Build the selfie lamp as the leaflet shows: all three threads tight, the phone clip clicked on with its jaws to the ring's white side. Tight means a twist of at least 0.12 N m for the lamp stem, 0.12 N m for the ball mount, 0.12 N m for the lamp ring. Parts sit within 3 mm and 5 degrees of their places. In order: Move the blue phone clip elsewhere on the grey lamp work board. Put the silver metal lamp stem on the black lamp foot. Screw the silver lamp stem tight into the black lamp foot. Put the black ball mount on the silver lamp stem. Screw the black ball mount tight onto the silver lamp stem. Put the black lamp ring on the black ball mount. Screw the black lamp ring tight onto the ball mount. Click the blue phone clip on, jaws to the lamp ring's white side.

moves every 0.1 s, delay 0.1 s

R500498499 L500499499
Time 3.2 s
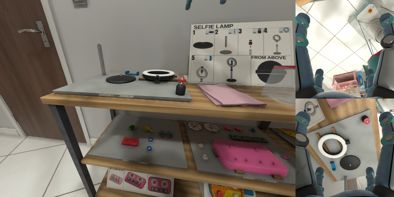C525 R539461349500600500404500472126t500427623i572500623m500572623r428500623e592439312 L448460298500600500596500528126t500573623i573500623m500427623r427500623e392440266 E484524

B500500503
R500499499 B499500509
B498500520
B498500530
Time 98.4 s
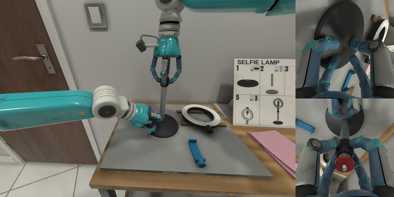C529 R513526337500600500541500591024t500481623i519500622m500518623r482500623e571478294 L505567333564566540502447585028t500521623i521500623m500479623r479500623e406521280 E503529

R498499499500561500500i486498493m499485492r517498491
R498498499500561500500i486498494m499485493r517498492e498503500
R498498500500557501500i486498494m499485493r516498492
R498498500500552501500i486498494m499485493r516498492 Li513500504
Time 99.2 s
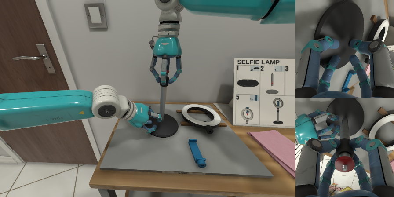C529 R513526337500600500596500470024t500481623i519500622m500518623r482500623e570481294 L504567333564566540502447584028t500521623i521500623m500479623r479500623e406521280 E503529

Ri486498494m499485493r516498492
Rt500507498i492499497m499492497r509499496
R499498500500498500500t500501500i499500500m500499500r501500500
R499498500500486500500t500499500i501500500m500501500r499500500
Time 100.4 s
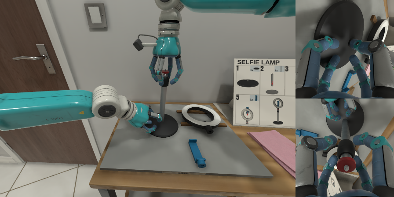C529 R513525337500600500540500592041t500473623i527500623m500528623r473500623e571478294 L504567333564566540502446584028t500521623i522500623m500479623r479500623e406521280 E503529

R500499500500440500500
R501499500500439500500 L498507499499500501500i510500503
R501498501500439500500
R500498501500439500500e499494501
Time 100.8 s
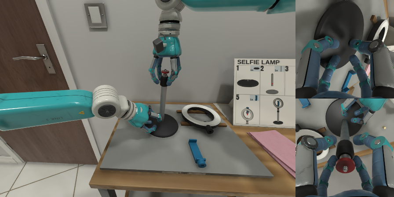C529 R513525337499600500453500588041t500473623i527500623m500528623r473500623e571477295 L504567333564566540502447584028t500521623i522500623m500479623r479500623e406521280 E503529

R499499501500440500500
R500499501500440500500 Lm500485503
R499499500500440500500
R499498500501439500500
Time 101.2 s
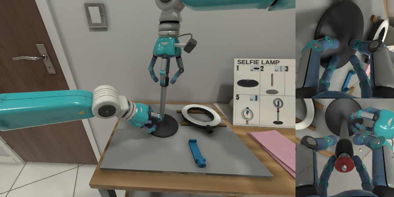C529 R513525338499600500402500519041t500473623i527500623m500528623r473500623e571475295 L504567333564566540502447584029t500521623i522500623m500479623r479500623e406521280 E503529

R500498500501440500500e502495500 Li509500503
R501498500500440500500
R500498499500440500500
R500499499500440500500
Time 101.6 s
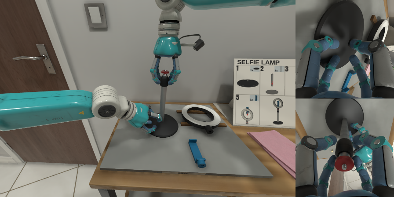C529 R513525337500600500424500436041t500473623i527500623m500528623r473500623e571474295 L504567333564566540502447584029t500521623i521500623m500479623r479500623e406521280 E503529

R500499499500440500500 L499506499m500486504
R500499500500440500500e500496500
R500499500501440500500
R500498500501440500500 Li508500503
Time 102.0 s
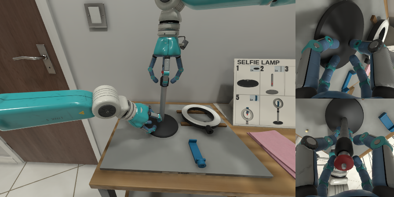C529 R513525337500600500502500400041t500473623i527500623m500528623r473500623e571473295 L504567333564566540502447585029t500521623i521500623m500479623r479500623e407521280 E503529

R500499500500439500500
R500499501500451500500
R500499501500474500500 Lm500487504
L499507499
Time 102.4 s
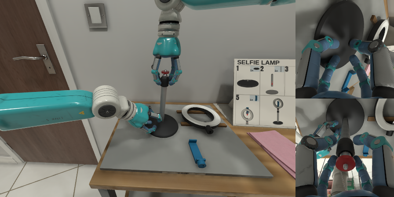C529 R513526337500600500571500429041t500473623i527500623m500528623r473500623e571473295 L504567333564566540502447585029t500521623i521500623m500479623r479500623e407521280 E503529

Lm500487503
hold
Rt500505500i496500500m500496500r504500500
R500499499500502500500 Li507500502
R500499499500505500500t500505500i496500500r504500500
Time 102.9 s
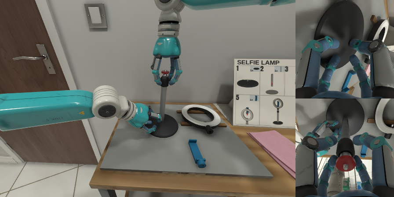C529 R513526337500600500572500430037t500476623i526500623m500526623r475500623e571473295 L504567333564566540502447584029t500521623i521500624m500479623r479500623e407521280 E503529

R500499500500509500500t500505500i496500500m500496500r505500500
R500498501500521500500t500505500i496500500m500496500 Lm500488503
R500498500500540500500t500505500i495500500r505500500e501497500
R501499500500554500500t500500499i501500500m500496500r505500500
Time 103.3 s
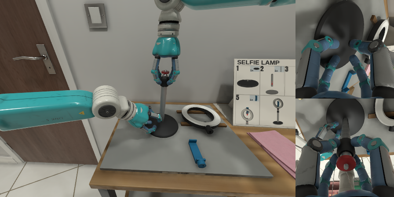C529 R512525337500600500553500415027t500481624i522500623m500522623r480500623e571473295 L504567333564566540502447585029t500521623i521500623m500479623r479500623e407521280 E503529

R502498500500559500500t500499499m500496500r505500500 Lm500488504
R501499500499561500500m500496500r505500500
R501499500500561500500m500495501r500500499 Li506500502
R501499500500561500500m500495500r500500499e501499500
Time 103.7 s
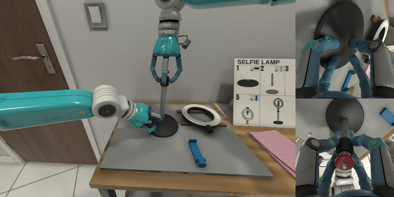C529 R513525337500600500469500405027t500478624i523500623m500518623r482500624e571473295 L505567333564566540502447585029t500521623i521500623m500479623r479500623e406520280 E503529

R501499500500561500500t500504498i496500498m500497498r506500497
R500499500499561500500t500509497i489500496m500491495r514500495
R500499500499560500500t500513494i484500493m500485491r520500490 Lm500489503
R501499499500561500500r520500491
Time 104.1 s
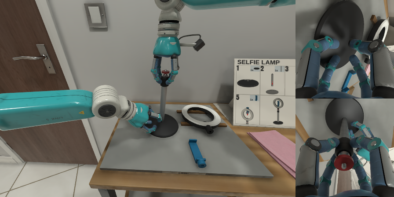C529 R513525337500600500411500455025t500479623i521500622m500517623r482500623e571474295 L505567333564566540502447585029t500521623i521500623m500479623r479500623e407520280 E503529

R501499499500561500500r520500490
R501498499499560500500r519500491e499502500
R500499498499561500500 L498506499i505500502
R500499498500561500500 Lm500489504
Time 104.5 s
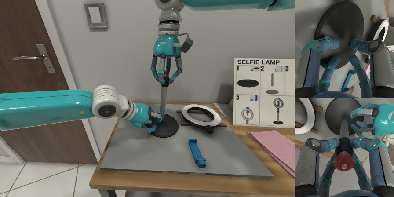C529 R513525338500600500414500551023t500479623i520500622m500516622r483500623e571475295 L505567333564566540502447585029t500521623i521500623m500479623r479500623e407520280 E503529

R499499498500561501500e501502500
R499499498500560501500
R499500498499561501500
R498500498499561501500 Lm500489503
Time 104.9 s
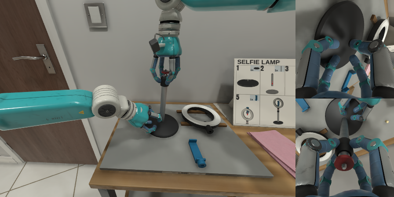C529 R513525338500600501486499599023t500480623i520500622m500516622r483500623e571476295 L505567333564566540502447585028t500521623i521500623m500479623r479500623e406520280 E503529

R497499498500560500500
R497499498500560500500m499486493r519499491e498502500 Lm500490503
R497499499500561501500m499486493r519499491
R497499499500560501500m498486493r519499491
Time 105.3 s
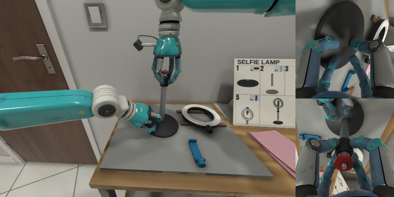C529 R513525338500600500569500572023t500480623i520500622m500516622r483500623e571478294 L504567333564566540502447585028t500521623i521500623m500479623r479500623e406520280 E503529

R497499499500560501500m498486493r519499491
R497499500500557501500m498486493r519499491e498503500 Li504500502
R497499500500551501500m498486493r519499491
R497499500500539500500i487499495m498486493r519499491
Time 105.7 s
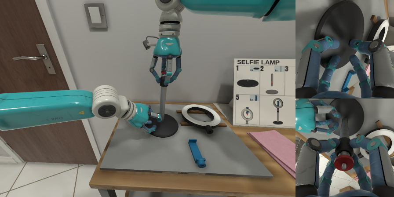C529 R513526338500600500600500505023t500480623i520500622m500516622r483500623e570480294 L504567333564566540502447585028t500521623i521500623m500479623r479500623e406520280 E503529

R497499500500520500500i487499495m498486493r519499491
R497499500m498486493r519499491
Ri486499494m498486493r518499491 Li504500501
Ri486499494m498486493r518499491
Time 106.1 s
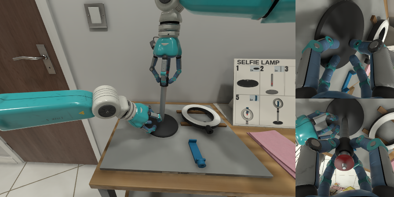C529 R513526338500600500595500469023t500480623i520500622m500516622r483500624e570481294 L504567333564566540502447584028t500521623i521500623m500479623r479500623e406521280 E503529

Rt500507497i492499497m499492496r511499495
R497499501500498500500t500501500i499500500m500499500r501500500
R497498502500486500500t500499500i501500500m500501500r499500500
R497498501500463501500t500497500i503500500m500502500r498500500 Lm500490503
R498498500501445501500t500496500i503500500m500503500r497500500
R499498501501439501500t500494500i506500500m500506499r491500499
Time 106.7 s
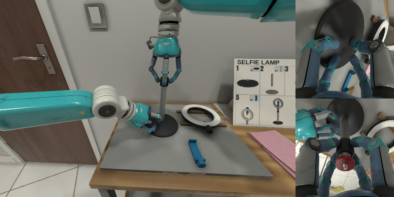C529 R513526338500600499600500492028t500478623i522500622m500520624r481500624e570480294 L504567333564566540502447584028t500521623i521500623m500479623r479500623e406521280 E503529

R499498501500439500500t500496500m500507499e500492501 Li503500502
R499498500500440500500t500498500i502500501
R500498499500439500500m500503500r498500500
R499499499500440500500i500500501
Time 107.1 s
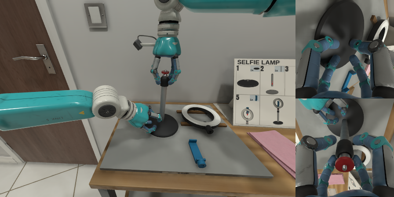C529 R513525338500600500568500573040t500473623i527500623m500527623r473500623e570478294 L504567333564566540502447585028t500521623i521500623m500479623r479500623e407521280 E503529

R499499500500439500500 Li503500501
R500500500500439500500
R501500500500440500500e503494500
R501499499500439500500
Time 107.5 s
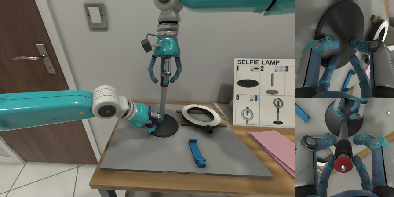C529 R512526338500600500497500600041t500473623i527500624m500527623r473500623e570477294 L504567333564566540502447585028t500521623i521500623m500479623r479500623e407521280 E503529

R501498499500440500500
R500498500500440500500
R500498500500439500500
R499498500500440500500
